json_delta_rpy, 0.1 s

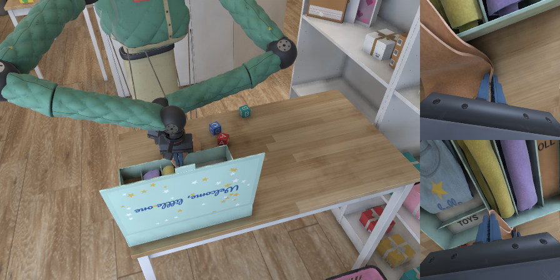R 702 -135 107, -7 2 -100, -36 -93 0, 3. L 543 -150 28, -3 -8 -100, -67 -74 8, 6. Base. Camera 1492 -335 962, -67 28 -68, 42 91 -4

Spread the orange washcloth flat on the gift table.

{"right": {"grip": 0.00}, "left": {"position": {"x": -2.1, "y": 0.0, "z": 6.7}, "rotation": {"roll": -0.2, "pitch": -1.5, "yaw": 1.3}, "grip": 0.07}}
